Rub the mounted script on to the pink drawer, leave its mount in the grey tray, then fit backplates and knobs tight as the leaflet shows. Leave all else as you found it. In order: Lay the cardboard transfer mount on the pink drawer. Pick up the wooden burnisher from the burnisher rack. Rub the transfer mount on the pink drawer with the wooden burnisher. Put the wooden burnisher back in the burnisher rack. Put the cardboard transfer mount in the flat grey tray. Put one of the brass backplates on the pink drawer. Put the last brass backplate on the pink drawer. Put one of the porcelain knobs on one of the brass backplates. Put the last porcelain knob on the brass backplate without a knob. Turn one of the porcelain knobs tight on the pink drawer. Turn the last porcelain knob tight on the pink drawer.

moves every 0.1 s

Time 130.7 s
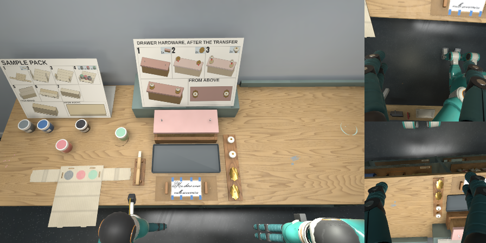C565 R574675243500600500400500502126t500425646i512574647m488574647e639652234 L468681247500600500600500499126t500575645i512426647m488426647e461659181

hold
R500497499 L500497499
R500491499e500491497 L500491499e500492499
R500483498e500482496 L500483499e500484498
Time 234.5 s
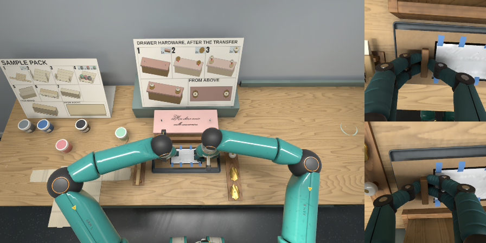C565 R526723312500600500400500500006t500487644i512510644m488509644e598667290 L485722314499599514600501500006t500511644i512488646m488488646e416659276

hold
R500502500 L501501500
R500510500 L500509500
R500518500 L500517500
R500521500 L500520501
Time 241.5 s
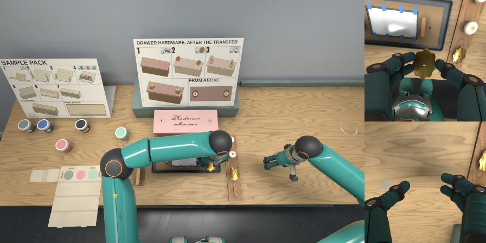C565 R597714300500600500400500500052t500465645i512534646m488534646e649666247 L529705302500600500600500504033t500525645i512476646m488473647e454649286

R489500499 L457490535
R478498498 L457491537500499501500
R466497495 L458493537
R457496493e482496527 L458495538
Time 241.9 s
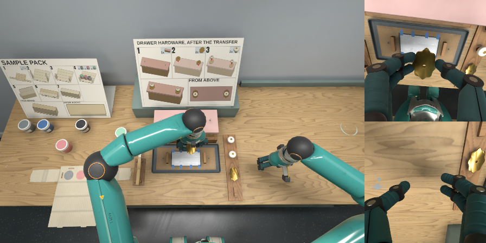C565 R588713299500600500400500500052t500465645i512534646m488534646e646666253 L508701320500600500600500504033t500525645i512476646m488473647e442651285

R451496493e477494531 L459497537
R448496493e472493533 L460500536
R452500493 L464503534
R459506493 L468503532
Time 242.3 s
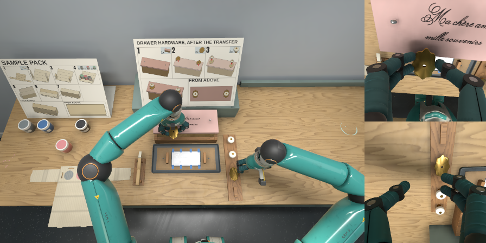C565 R569712297500600500400500500052t500465645i512534646m488534646e635663267 L493700334500600500600500504033t500525645i512476646m488473647e438655285

R469514495 L473503528501499500500
R481520498 L477502523
R491521500 L482502518
R498518501 L486501514
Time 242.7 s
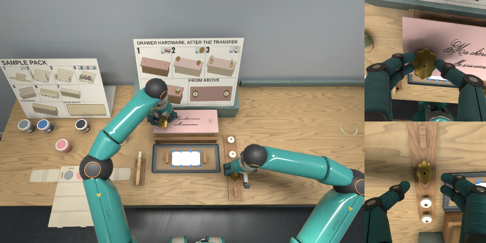C565 R557720295500600500400500500052t500465645i512534646m488534646e629666274 L481701346500600500600500505033t500525645i512476646m488473647e438657287

R501511500 L492500508
R501504500
hold
hold
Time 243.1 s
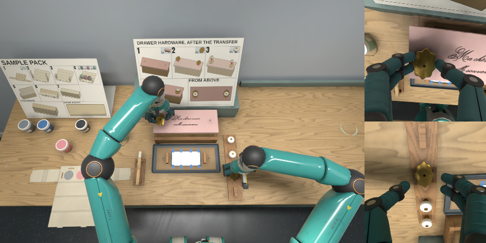C565 R557722295500600500400500500052t500465645i512534646m488534646e629667274 L479701348500600500600500505033t500525645i512476646m488473647e438658287

R500512500 L502501501500493501500
R500523500 L503502502500487500500
R500526500 L502503502500491500500
R499521500t500504500i500496500m500496500 L501502501500497500500
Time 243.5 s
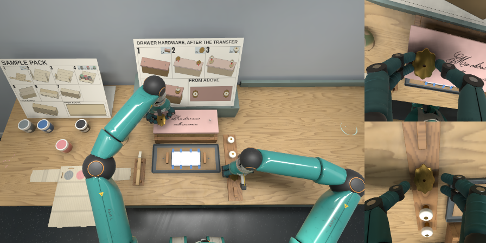C565 R557730296500600500400500500052t500465645i512534646m488534646e629671275 L480702349500600500599500517033t500525645i512476646m488473647e439658287

R500514500t500505500i500495500m500495500 L500501500
R500506500t500505500m500495500 L500501501
Rt500505500i500495500m500495500 L500502500
R500500500t500505500i500495500m500495500
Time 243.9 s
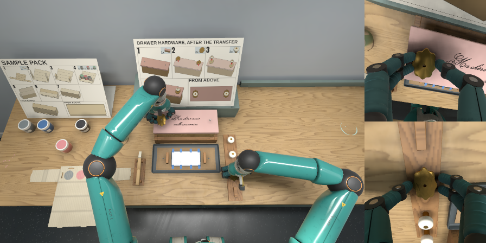C565 R557734295500600500400500500043t500470645i512530647m488529647e629673275 L480703349500600500598500517033t500525645i512476646m488473647e440658287

Rt500505500i500495500m500495500 L500501499
Rt500505500i500495500m500495500
Rt500501500i500499500m500499500
Rt500505498i500497499m500497499
Rt500509497i500494498m500494498
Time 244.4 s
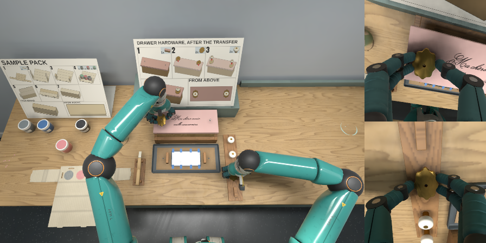C565 R557734296500600500400500500037t500473646i512526647m488526647e629673275 L480703349500600500598500517033t500525645i512476646m488473646e439658287

Rt500511497i500493498m500492498
R500498500t500509497i500493498
R500490500t500510497i500493498m500492498e500491498 L500503500
R501479500 L500505499t500493498i500505499m500507498
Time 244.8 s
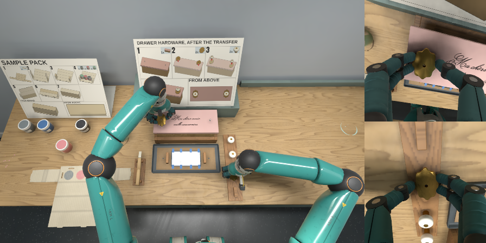C565 R557732296500600500400500500034t500474645i512525646m488526647e629671275 L480703349500600500598500517033t500525645i512477646m488473646e439658287

R500469501 L500504499t500497500i500502500m500502500
R499461503t500508498i500494499m500493498 Lt500501500i500499500m500499500
R495455509500499500500t500506499i500495499m500494499 Lt500502500i500498500m500498500
R489452516500498500500 L500499500t500503500i500497500m500497500
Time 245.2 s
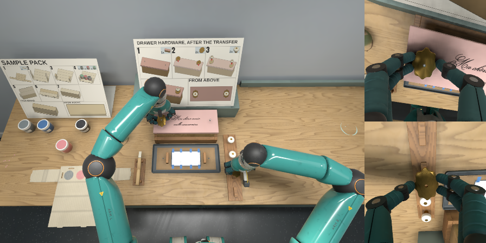C565 R556716297500600501400500500035t500474645i512525646m488526647e628665274 L480704349500600500598500517036t500527646i512475647m488472647e439659288

R483458526 L500490500500501500500t500504500i500496500m500496500e504491498
R479469535500499500500t500508498 L502479497500502500500t500504500i500496500m500496500e505488497
R476480542500498500500i500494499m500493498 L506474487500503500500t500504500i500496500m500499500e499487494
R474489547t500510497m500492498e459496519 L510479476500505500500t500502500
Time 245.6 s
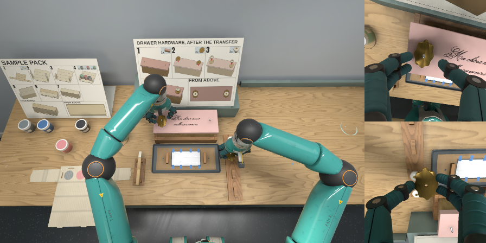C565 R549702309499600500400499498035t500474645i512525646m488526647e615660281 L481698348500600500599500515043t500530646i512471647m488469647e440655286

R473495549i500493498e457497517 L514489466500506500500
R474498548501499500500 L517499461500506500500
R477502545501498500500 L518504459500505500500
R482503540 L517506462499505500500
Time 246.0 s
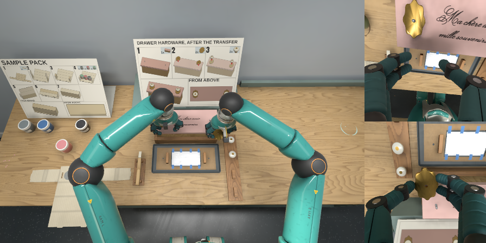C565 R537700332499600499400499495034t500474645i512525646m488526647e595660288 L488695331499600501600501506045t500532646i512469647m488469647e432651282

R487504535 L514505466499505500500
R489504530 L512505470499504499500
R491503525 L510504476
R493502519501499499500 L507503482500501500500
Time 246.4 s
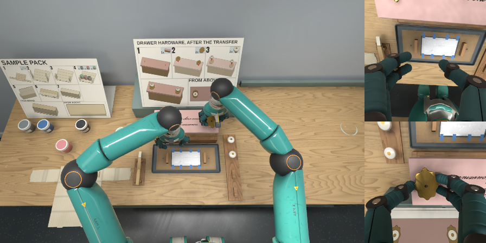C565 R533701344499600499400499495034t500474645i512525646m488526647e580662291 L493697318500600501600500500045t500532646i512469647m488469647e429651280

R497502511t500508498i500495499m500493498 L504501490500501500500
R499501503501500500500t500507498i500496499m500494498
hold
hold
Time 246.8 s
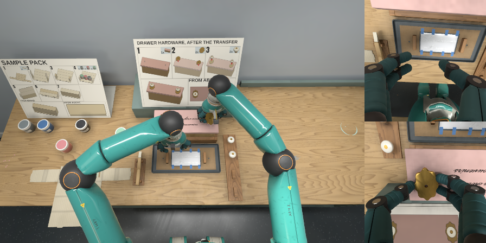C565 R531702348500600500400500494034t500474645i512525646m488526646e576662291 L494698315500600501600500500045t500532646i512469647m488469647e428651280

R501503500501502500500m500494499
R502505500501504500500
R502504500500503500500
R500502500
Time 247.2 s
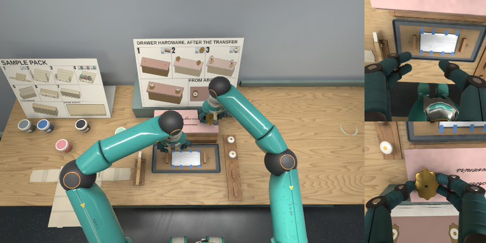C565 R532703348500600501400500498035t500474645i512525646m488526647e578663291 L494698315500600500600500500045t500532646i512469647m488469647e429651280

R499501499
R499501498
R500501499
R500502500
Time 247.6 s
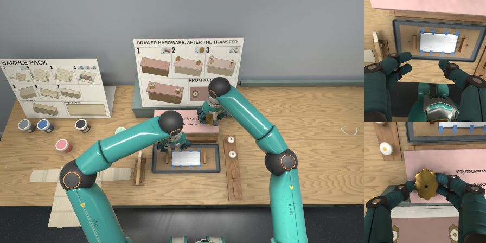C565 R532704348500600500400500498035t500474645i512525646m488526647e578663291 L494698315500600500600500500045t500532646i512469647m488469647e429651280

hold
hold
hold
R499501500
R499503500t500505499i500497499m500495499
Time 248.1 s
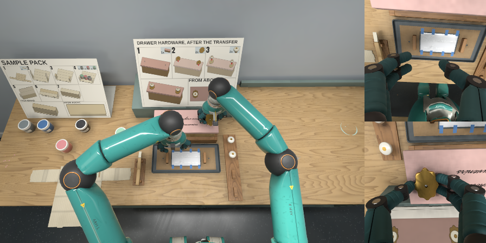C565 R532704348500600500400500498035t500474645i512525646m488526647e578663291 L494698315500600500600500500045t500532646i512469647m488469647e429651280

Rt500502500i500499500m500498500
R500502500t500499500i500501500m500501500
Rt500498500i500503500m500503500
R500499500t500497500i500504500m500504500
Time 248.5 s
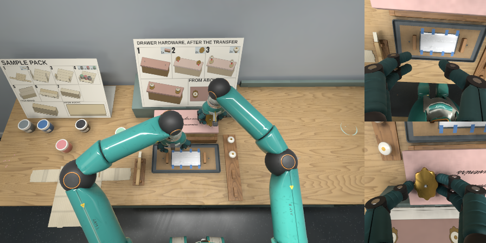C565 R532705348500600501400500498037t500472646i512526646m488527647e578664291 L494698315500600500600500500045t500532646i512469647m488469647e429651280

R501490499t500496500i500505500m500505500
R503479498500497500500i500503500e497486496
R511473494500488500500m500502500
R520475490500479500500
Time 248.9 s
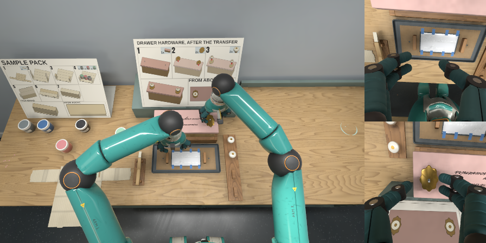C565 R535696346500600500401500486045t500469646i512530646m488531647e579659290 L494698315500600500600500500045t500532646i512469647m488469647e429651280

R525485489500474500500
R527495489499472500500
R526501489499472500500
R524503489500473500500
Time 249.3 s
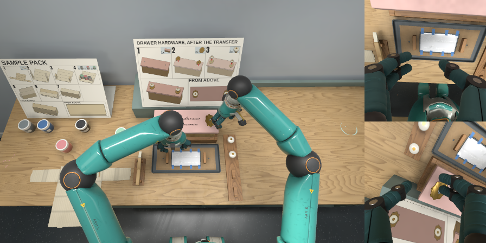C565 R546694341500600500415500447045t500468646i512530646m488531647e593659289 L494698315500600500600500500045t500532646i512469647m488469647e429651280

R523507489500473500500e529502495
R521512491499473500500
R517517492499473500500
R513523493500473500500
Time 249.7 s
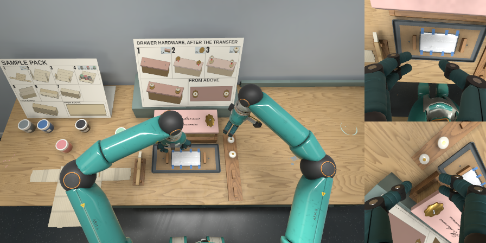C565 R554700336500600500444500417045t500468646i512530646m488531647e604662286 L494698315500600500600500500045t500532646i512469647m488469647e429651280

R510527493500473500500
R508529494500474500500
R506531496500477500500
R503531498500482500500
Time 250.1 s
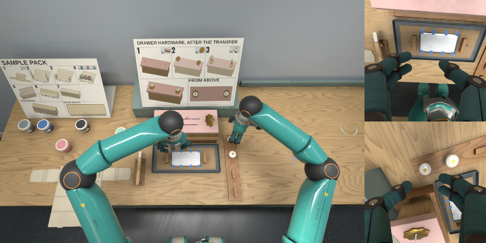C565 R557713334500600500477500403045t500468646i512530646m488531647e612669285 L494698315500600500600500500045t500532646i512469647m488469647e429651280

R501527499500490500500e505509500
R500520500 Le501497499
R500511500
hold
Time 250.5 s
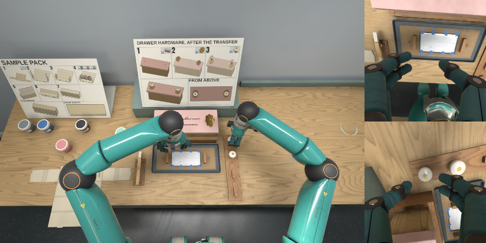C565 R557720334500600500482500402045t500468646i512530646m488531647e614672285 L494698315500600501600500500045t500532646i512469647m488469647e429650279

hold
hold
R499511499
R500522499
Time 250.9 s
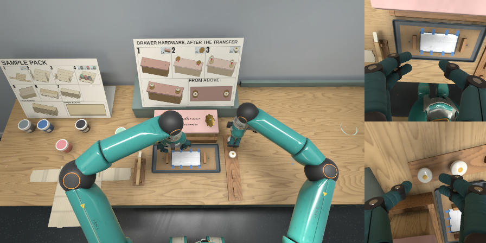C565 R557724333500600500482500402045t500468646i512530646m488531647e614673285 L494698315500600500600500500045t500532646i512469647m488469647e429650279

R500526499
R500521500t500505500i500496500m500496500
R500513500t500512500i500488500m500488500
R500506500t500512500m500488500
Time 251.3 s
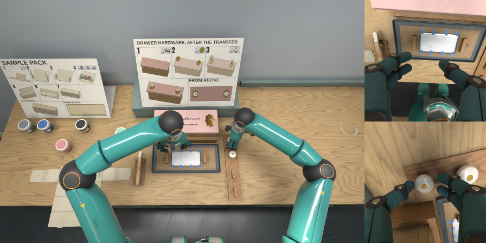C565 R557731333500600500482500402032t500475646i512524646m488525647e615678286 L494698315500600500600500500045t500532646i512469647m488469647e429650279

Rt500503499i500498500m500498500
Rt500510496i500494498m500494498
Rt500520491i500487495m500487495
Rt500527487i500480492m500481492
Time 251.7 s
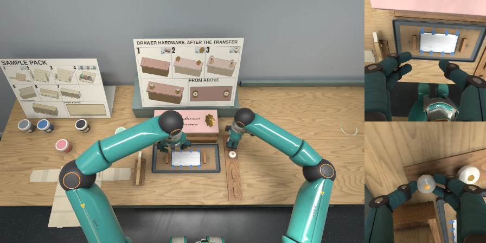C565 R557731334500600500482500402022t500480644i512521646m488519645e615678286 L494698315500600500600500500045t500532646i512469647m488469647e429650279

Ri500480492
Rt500526488i500478491m500482493
hold
R500495499
R499490499
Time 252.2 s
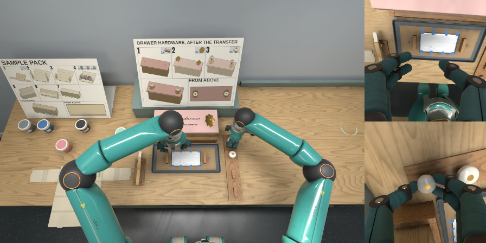C565 R557731334500600500482500402021t500481644i512520646m488518645e615678286 L494698315500600500600500500045t500532646i512469647m488469647e429650279

R499483499
R500476500 L502500499
R502469500 L512501500
R505464501 L524502501
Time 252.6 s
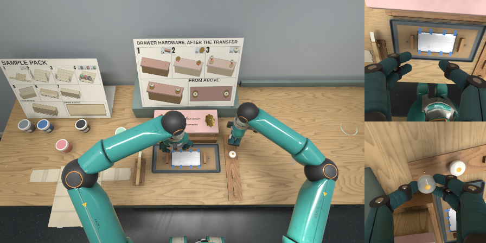C565 R558719333500600500482500402021t500481644i512521646m488518645e614674285 L497698315500600500600500500045t500532646i512469647m488469647e430650280

R515464504500499500500e502481495 L537503501
R525466506500498500500 L545504500
R534474507500496500500 L551505501
R538483508499495500500 L554505502e550498511
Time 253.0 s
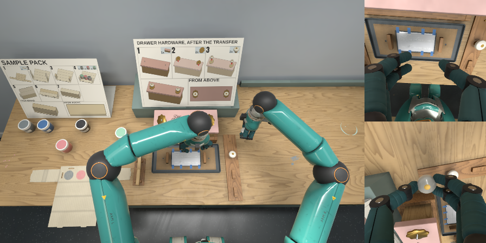C565 R569706336499600500487500401021t500481644i512521646m488518645e617667282 L517700315499600500600501500045t500532646i512469647m488469647e446650286

R540488508500494500500 L557505501e553499508
R539490507500494499500 L556505500e553502505
R535492506500494499500 L555509501e553506502
R529494506500495500500 L552514502
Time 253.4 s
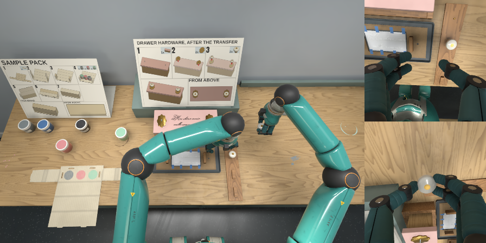C565 R585702339500600500496499400021t500481644i512521646m488518645e622666279 L542703315499600500600501500045t500532646i512469647m488469647e469651288

R524495505500497500500 L545520502
R518497504 L535524502
R510498502500499499500 L524526504
L516526504
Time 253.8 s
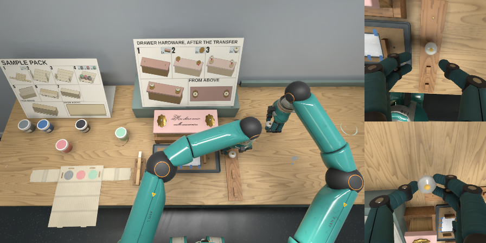C565 R592701340500600499498499400021t500481644i512521646m488518645e624666277 L556713316499600500600501500045t500532646i512469647m488469647e486658287

R500499500501500500500 L510522503
L507517502500501500500
R500500500 L504509501
hold
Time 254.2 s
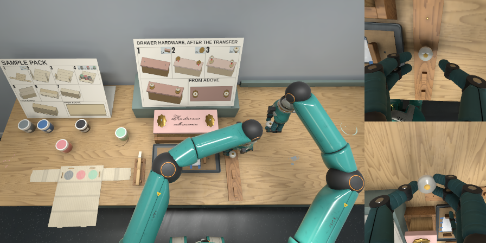C565 R592701340500600500498500400021t500481644i512521646m488518645e625666277 L558719317499600500600501499045t500532646i512469647m488469647e490662287

L500500500
hold
L500502500
L500512500
L500522500
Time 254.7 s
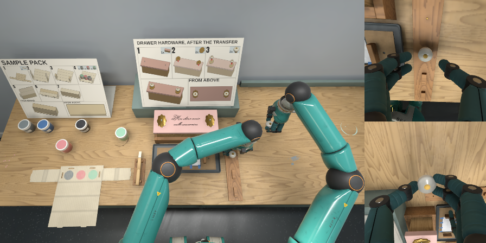C565 R592701340500600500498500400021t500481644i512521646m488518645e625666277 L558720317499600500600501499045t500532646i512469647m488469647e489663288

L500525500
L500521501t500495500i500504500m500504500
L500513500t500488500i500512500m500512500
L499506500t500488500i500512500m500512500
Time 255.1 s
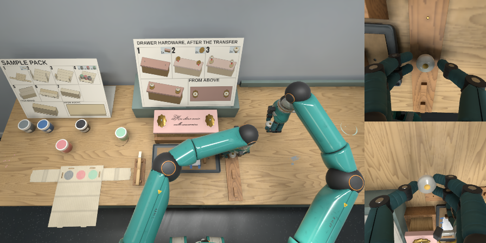C565 R592701340500600500498500400021t500481644i512521646m488518645e625666277 L558730317499600500600501499037t500527646i512473647m488473647e489668289

L499502500t500495499i500503499m500504499
Lt500487495i500510497m500510497
Lt500478490i500515494m500516494
Lt500473487i500520492m500520492
